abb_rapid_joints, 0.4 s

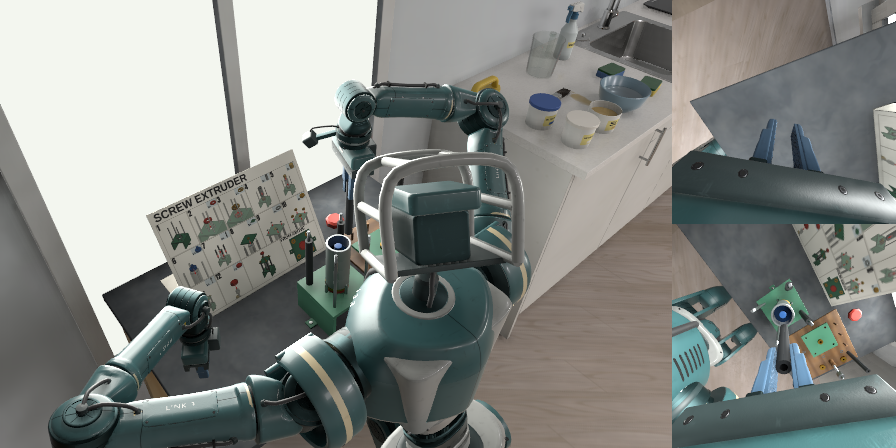R joints 134 35 -92 104 131 -103 3, 339 -118 378, 0 0 -100, 94 -33 0, 17. L joints 114 67 -123 128 -90 75 115, 352 271 84, 1 -1 -100, 84 -54 1, 22. Torso joints 356. Base. Camera -301 483 1090, 55 -49 -68, -65 -76 2
T_ROB_R: MoveAbsJ [133.9,34.9,-91.7,103.9,131.1,-103.3,2.6], vmax, fine, tool0;
T_ROB_R: g_MoveTo 17.3;
T_ROB_L: MoveAbsJ [113.6,67.1,-122.9,127.8,-89.8,75.3,115.1], vmax, fine, tool0;
T_ROB_L: g_MoveTo 21.8;
Set_torso [355.5];
Set_base [0.0,0.0,0.0];

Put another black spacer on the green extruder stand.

T_ROB_R: MoveAbsJ [135.6,25.1,-87.1,101.7,135.7,-101.2,0.9], vmax, fine, tool0;
T_ROB_R: g_MoveTo 0.3;
T_ROB_L: MoveAbsJ [113.6,67.0,-122.9,127.8,-89.8,75.3,115.2], vmax, fine, tool0;
Set_base [0.0,-0.1,0.0];
